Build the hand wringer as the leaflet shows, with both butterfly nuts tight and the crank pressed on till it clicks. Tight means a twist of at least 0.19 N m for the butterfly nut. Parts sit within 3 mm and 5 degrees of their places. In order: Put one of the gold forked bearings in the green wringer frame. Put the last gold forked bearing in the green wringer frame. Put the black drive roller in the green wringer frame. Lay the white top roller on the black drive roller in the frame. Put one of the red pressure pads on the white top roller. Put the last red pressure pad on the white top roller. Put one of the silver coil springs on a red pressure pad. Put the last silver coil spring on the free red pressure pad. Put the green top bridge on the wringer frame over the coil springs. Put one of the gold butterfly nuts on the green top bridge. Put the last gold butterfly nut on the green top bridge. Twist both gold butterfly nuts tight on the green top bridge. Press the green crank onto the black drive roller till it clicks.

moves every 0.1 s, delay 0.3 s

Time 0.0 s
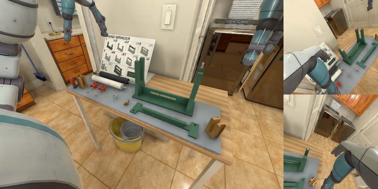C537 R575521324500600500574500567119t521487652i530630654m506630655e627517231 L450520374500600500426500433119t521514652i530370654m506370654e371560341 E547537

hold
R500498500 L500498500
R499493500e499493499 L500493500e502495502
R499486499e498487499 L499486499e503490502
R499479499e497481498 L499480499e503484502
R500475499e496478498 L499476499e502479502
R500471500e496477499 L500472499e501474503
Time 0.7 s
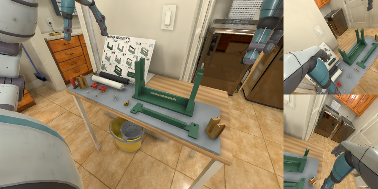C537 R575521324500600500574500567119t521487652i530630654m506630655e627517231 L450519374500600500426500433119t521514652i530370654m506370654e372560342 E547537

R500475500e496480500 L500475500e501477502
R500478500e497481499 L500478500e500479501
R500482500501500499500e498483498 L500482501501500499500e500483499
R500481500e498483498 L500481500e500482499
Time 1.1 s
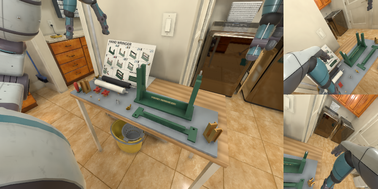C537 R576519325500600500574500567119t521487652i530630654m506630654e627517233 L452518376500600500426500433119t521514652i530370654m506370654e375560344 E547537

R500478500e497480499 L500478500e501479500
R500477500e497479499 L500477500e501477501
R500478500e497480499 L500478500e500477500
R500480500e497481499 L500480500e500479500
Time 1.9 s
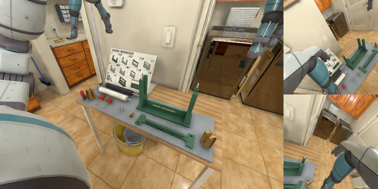C537 R579519328501600501574499567119t521487652i530630654m506630654e628519234 L455518379500600501426501433119t521514652i530370654m506370654e378560347 E547537

R501486500e498487499 L500485500e500484499
R501490501499500501500e498487498 L500489501500500500500e501488498
L501495501e500493498
R501501501 L501500501499500501500e500499500
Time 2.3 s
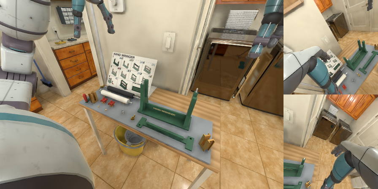C537 R581520329501600501574499567119t521487652i530630654m506630654e629520236 L457518380500600500426500433119t521514652i530370654m506370654e379561349 E547537

R501503501
hold
hold
hold
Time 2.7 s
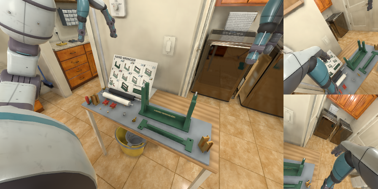C537 R583524331500600500574500567119t521487652i530630654m506630654e629523236 L458522382499600499426499433119t521514652i530370654m506370654e381563350 E547537

B498502503
L500500500 B494507511
B488514521
B483520531
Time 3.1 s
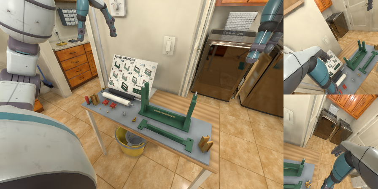C537 R583523331500600500574500567119t521487652i530630654m506630654e629522236 L458521381499600500426499433119t521514652i530370654m506370654e381562350 E547537

B478525539
B474529546
B471532550
B469534553
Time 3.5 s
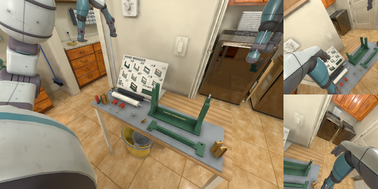C537 R583523331499600500574501567119t521487652i530630654m506630654e631522233 L458521381499600500426499433119t521514652i530370654m506370654e384562351 E547537

B469534553
B470532552
B472530549
B475527544
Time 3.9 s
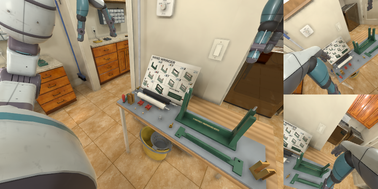C537 R583523331500600500574500567119t521487652i530630654m506630654e632522232 L458522381499600499426499433119t521514652i530370654m506370654e386562351 E547537

B480523536
B485518527
B490512518
B496505508
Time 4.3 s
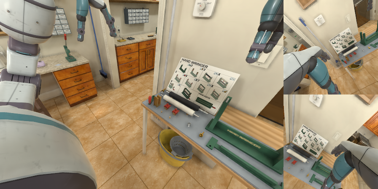C537 R583523331500600500574500567119t521487652i530630654m506630654e632522234 L458522381500600499426500433119t521514652i530370654m506370654e385562351 E547537

hold
hold
hold
hold
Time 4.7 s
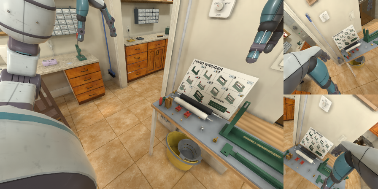C537 R583523331501600500574500567119t521487652i530630654m506630654e630522236 L458522381500600500426500433119t521514652i530370654m506370654e382563349 E547537

hold
hold
hold
hold
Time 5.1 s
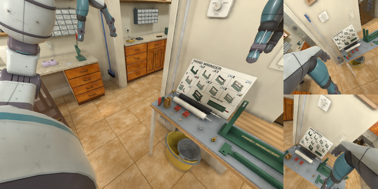C537 R583523331500600500574500567119t521487652i530630654m506630654e629522236 L458521381499600500426499433119t521514652i530370654m506370654e381562350 E547537

hold
hold
E494500
E473501
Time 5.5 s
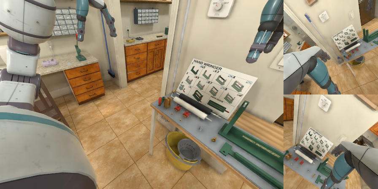C537 R583523331500600500574500567119t521487652i530630654m506630654e629522236 L458521381499600500426499433119t521514652i530370654m506370654e381562350 E547537

E440501
E405502
E379502
E366503
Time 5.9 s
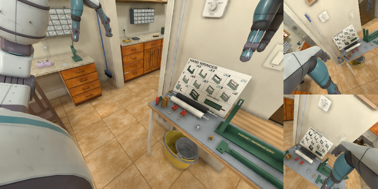C537 R577523335500600500570500571119t521487652i530630654m506630654e629522243 L450521379499600500430499429119t521514652i530370654m506370654e375562343 E544537

E369503
E387503
E419502
hold
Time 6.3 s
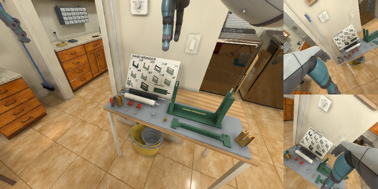C537 R517523358500600500528500596119t521487652i530630654m506630654e607522302 L384521336500600499472499404119t521514652i530370654m506370654e335562268 E516538

hold
hold
hold
hold
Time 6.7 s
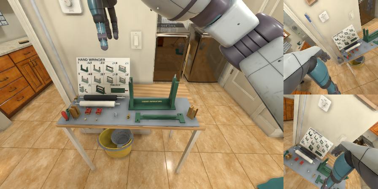C538 R473523356500600500494500600119t521487652i530630654m506630654e576522333 L355521291500600499506499400119t521514652i530370654m506370654e332562211 E496538

hold
hold
hold
Ri501500500
Ri502500500m502500500
Ri503500500m503500500
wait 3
Ri501500500
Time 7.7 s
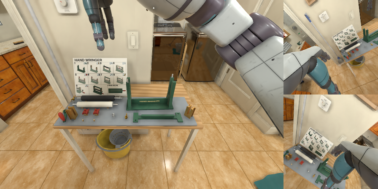C538 R471523355500600500493500600119t521486652i532629654m507630655e575522333 L355521289500600499507499400119t521514652i530370654m506370654e332562208 E496538

hold
R504502501t500503501i500494501m500497500e506499499 L502497502
R513505502t500506501i500491501m500493500e519492495 L507490507
R526510504t500509501i500489500m500490500e537488490 L515488517
R538517505t500510501i500490500m500489500e555483483 L526493529
R545529506t500510500i500490500m500489500 L534505538
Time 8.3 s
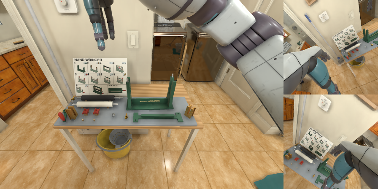C538 R473523356500600500493500600119t521488652i533626654m509629654e576521333 L355520289500600499507499400119t521514652i530370654m506370654e332560208 E496538

R548530506t500511500i500489500m500489500 L536511543
R546534507t500511500i500489500m500489500 L534517544501501500500
R544534507t500510500i500490500m500489500e558494472 L532521541501504499500
R544535506500502500500t500510500i500495500m500495500 L532522539501507499500
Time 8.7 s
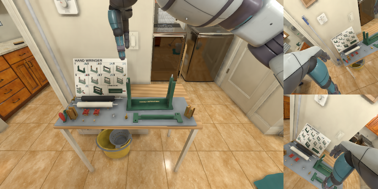C538 R488533358500600500493500600093t522500654i533612655m509615654e595519328 L366520303499600498507498400119t521514652i530370654m506370654e330548208 E496538

R546531505500506500500t500503500i500497500m500495500 L532522537502510499500
R545534506499510500500t500503500m500496500e535521481 L533522539502511499500
R544535508499514500500i500498500m500499500e530515481 L533525542502511499500
R542535508500515500500t500514499i500493500m500494499 L533526542501512499500
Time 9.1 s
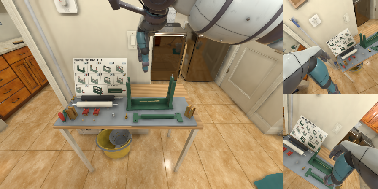C538 R507547360500600500495500600070t522513653i533601655m509604654e617522318 L380527319499600498500498400119t521514652i530370654m506370654e331532208 E496538

R541535508500515500500t500501500i500499500m501499500 L532526540501512499500e510465526
R541534506500515499500t500504500i500498500m500496500 L531524538502512499500e511470529
R542535505500515499500t500495500i500503500m500502500 L530525537502512499500
R542536505500515499500m500501500 L529527537502511499500
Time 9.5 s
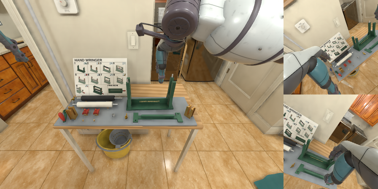C538 R526561363500600500514500599058t522519653i533597655m509599654e631530310 L394538336499600498483498402119t521514652i530370654m506370654e334513213 E496538

R542537506500515500500e520513480 L529531537501511499500
R541537507500515500500t500499500i500501500 L528533534501511499500
R542535507500515499500 L525534528501510499500
R542537506500515499500 L518531520501508499500
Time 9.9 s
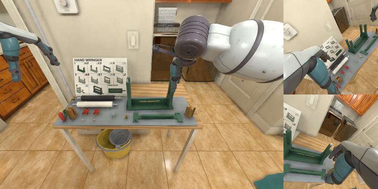C538 R544576365500600499536501593063t522516653i533599655m509600654e640538302 L407548352499600499467498406119t521514652i530370654m506370654e340499228 E496538

R541536507501515500500 L511523512502506499500
R539538507501515500500e511512485 L505514506502504499500
R537540507500515499500e509511488 L501506502
R534539508500515499500e505513492
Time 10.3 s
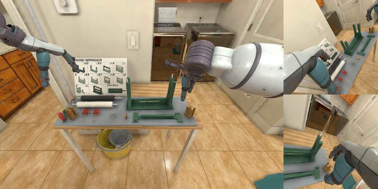C538 R562592368500600499556501583063t521516653i533600655m509600654e648544293 L417562362499600498454498411119t521514652i530370654m506370654e345494242 E496538

R527537508500513499500e502512496
R519531507500510500500
R511522506501507500500
R506514505501505499500
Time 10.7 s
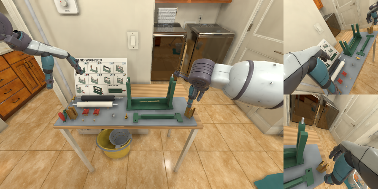C538 R577609372500600499573501569063t521516653i533600655m509600654e652550288 L417564364500600500452500412119t521514652i530370654m506370654e346495245 E496538

R502506502
hold
hold
hold
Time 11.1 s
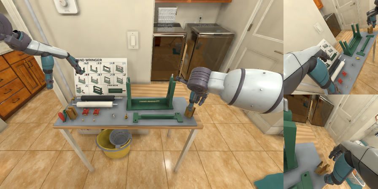C538 R581617374500600500579500561063t521516653i533600655m509600654e652553288 L417564364500600500452500412119t521514652i530370654m506370654e345496245 E496538

R496509505t500504500i500497500m500497500
R493518509t500507500i500493500m500494500
R494522508t500510500i500490500m500491500
R497518504t500511500i500489500m500489500
R499511501t500510500i500489500m500489500
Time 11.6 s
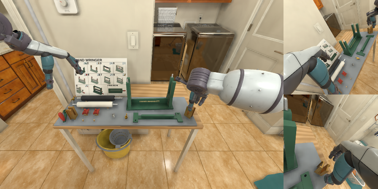C538 R581618375500600500579500561063t522516653i533599655m509599654e651554289 L417564364500600500452500412119t521514652i530370654m506370654e345496245 E496538

Rt500510500i500489500m500489500
Rt500510500i500489500m500489500
Rt500510500i500494500m500490500
R499500500t500499500i500499500m500500499
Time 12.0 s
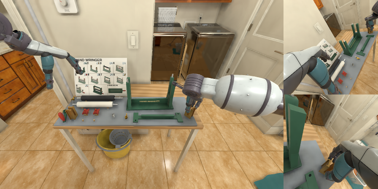C538 R579626377500600500579500561038t522528653i533587655m509587654e649558291 L417564364500600500452500412119t521514652i530370654m506370654e345495244 E496538

Rt501513496i499493497m500495497e500496501
Rt503528489i498485494m499488493
Rt504539484i497480493m499482492
R500498500t503533487i497482494m499484493
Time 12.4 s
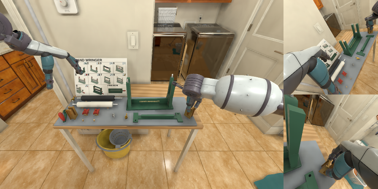C538 R579626377500600500579500561024t522535654i534579655m509579655e649558291 L417564364500600500452500412119t521514652i530370654m506370654e345496245 E496538

R500489501500502500500t502527490i498484495m499486495
R499478502500505501500t502525491
R496463505500510501500t503529489i498482494m499485494
R492452509500514500500t504533487i497481494m499483493e486485519
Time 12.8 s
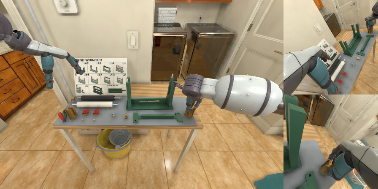C538 R579626377500600500579500561020t522538652i533579654m509579653e649557291 L417564364500600500452500412119t521514652i530370654m506370654e345495245 E496538

R487446513500516500500t504537485i497479493m498481492e478481527
R483447516499517500500e474470530
R481449518499517500500e470457531
R481448519500517500500e469448528
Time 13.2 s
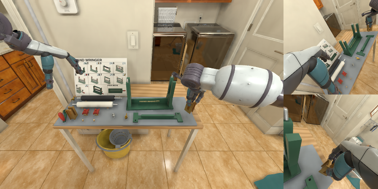C538 R578613379499600500586501550020t522538652i534578654m510579654e646553295 L417564364500600500452500412119t521514652i530370654m506370654e345495245 E496538

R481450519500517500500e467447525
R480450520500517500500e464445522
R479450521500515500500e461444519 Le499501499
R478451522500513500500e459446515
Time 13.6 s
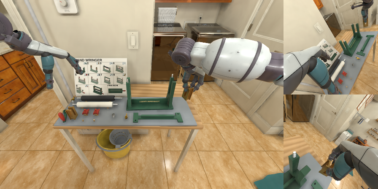C538 R571592386498600500596502528020t522537653i534577655m508578654e634537307 L417565364500600500452500412119t521514652i530370654m506370654e345495245 E496538

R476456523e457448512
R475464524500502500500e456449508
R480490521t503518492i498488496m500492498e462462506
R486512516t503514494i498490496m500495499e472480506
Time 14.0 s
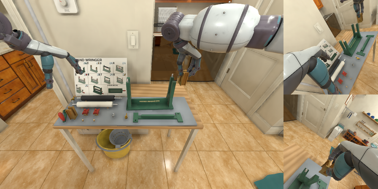C538 R562572395498600501600502505019t522538653i534577655m508577654e618515315 L417564364500600500452500412119t521514652i530370654m506370654e345496245 E496538

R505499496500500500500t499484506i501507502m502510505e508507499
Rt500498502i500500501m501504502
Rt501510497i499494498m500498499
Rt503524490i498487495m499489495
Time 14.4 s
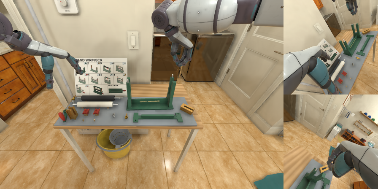C538 R553566404498600500600502503000t522557647i533567652m508564650e603499319 L417564364500600500452500412119t521514652i530370654m506370654e346496245 E496538

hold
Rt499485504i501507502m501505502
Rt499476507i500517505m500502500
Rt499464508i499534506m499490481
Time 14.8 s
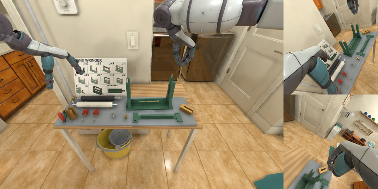C538 R556563401498600500600502503000t522557649i533567653m508566651e606502318 L417564364500600500452500412119t521514652i530370654m506370654e345496245 E496538

Rt499452503i492547501m499483457
Rt501455498i493544496m500489450
Rt500464495i493529494m501499463
Ri494513496m501503482
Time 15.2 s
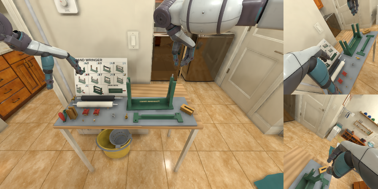C538 R556563401498600500600502503019t521536655i533585658m508564647e607502317 L417565364500600500452500412119t521514652i530370654m506370654e345496245 E496538

Rt500492498
hold
hold
R504495496503498500500t500502501i499497501e507490492
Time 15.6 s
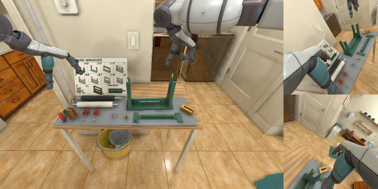C538 R556563401498600500600502503082t521489652i525629653m508554595e607502318 L417565364500600500452500412119t521514652i530370654m506370654e345496245 E496538

R509494493506495500500t500505502i499494502e516481483
R517505486509492500500t500509501i500491502e532490477
R524522480512489501500t500510501i500490501e546506474 L501499499
R527536479513488502500t500511500i500490500e554519471
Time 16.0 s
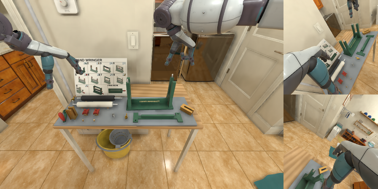C538 R556562401498600502600502504085t521487652i522629653m508555593e608500316 L417564364500600500452500412119t521514652i530370654m506370654e345496244 E496538

R526540481514488503500t500510500i500490500e553528471
R523543482514488503500t500511500i500490500
R522543483514488504500t500511500i500489500
R522543483514488505500t500503500i500497500
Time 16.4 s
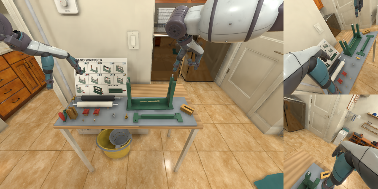C538 R565570395496598518598501519067t522498654i521617655m508555593e625501306 L417564364500600500452500412119t521514652i530370654m506370654e345496245 E496538

R522544482514488505500t500516499i501485499m500500497e542535461
R522545482514488506500t499500500i500499500m500499500e539534458
R522546483513487506500t500502500i500499500m500500501
R522545486513487507500t500497500i499504500
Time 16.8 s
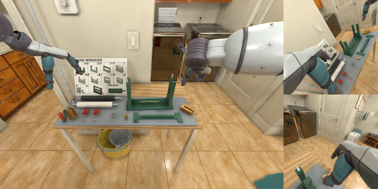C538 R574588388487593535593500536049t522510653i521605655m508555593e646516292 L417565364500600500452500412119t521514652i530370654m506370654e345496245 E496538

R523547486513488508500
R523545487513488508500e525533452
R523544488513488508500e520526456
R520542491511489508500e514520466
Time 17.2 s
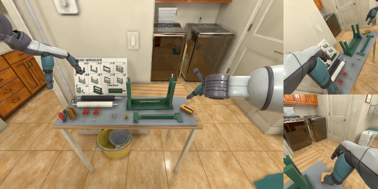C538 R582606382472583548585498553044t522514653i521602655m508554593e661531274 L417564364500600500452500412119t521514652i530370654m506370654e345496245 E496538

R515538493509490508500
R509528498507493506500
R505520500504496504500
R502511502502498502500
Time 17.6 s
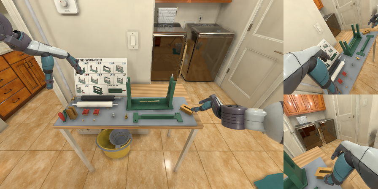C538 R590624377455570555575496566044t521514653i521602655m508555593e669542257 L417564364500600500452500412119t521514652i530370654m506370654e345496245 E496538

R501504501501499501500
hold
hold
hold
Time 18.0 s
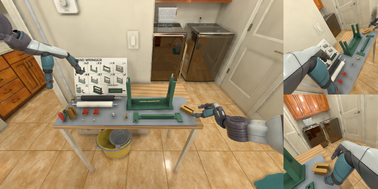C538 R591632376446563556570496571044t521514653i521602655m508555593e670546254 L417564364500600500452500412119t521514652i530370654m506370654e345496245 E496538

hold
R496505504499500501500t500502500i500498500e498504505
R491510508498501502500t500506500i500495500e495508513
R488515511e493511518
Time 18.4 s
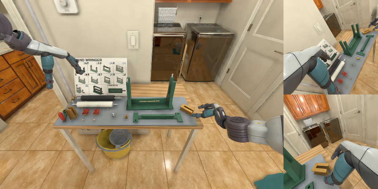C538 R592632376446563556570496572044t521514653i521602655m508555593e670546254 L417564364500600500452500412119t521514652i530370654m506370654e345496245 E496538

R488515513498500501500t500505500i501495500m500500499e492513518
R490513511499500500500t501516498i502484498m500500496
R493509506t500499500i500499500m500499500
R496504503t500497500m500500501
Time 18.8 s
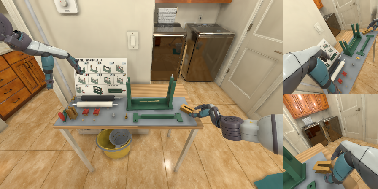C538 R588637380445563555570499571037t521519653i521598655m508555593e668549258 L417564364500600500452500412119t521514652i530370654m506370654e345496245 E496538

hold
hold
hold
Rt499502500i500498500
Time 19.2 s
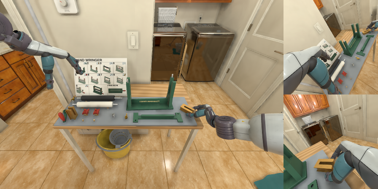C538 R585640383445563555570500571032t522522653i522595654m508554592e666552263 L417565364500600500452500412119t521514652i530370654m506370654e345496245 E496538

Rt499506500i500495500
Rt500509500i501492500
Rt499511500i501490500
Rt499511500i501489500
Rt499510500i501489500
Rt499499500i500499500
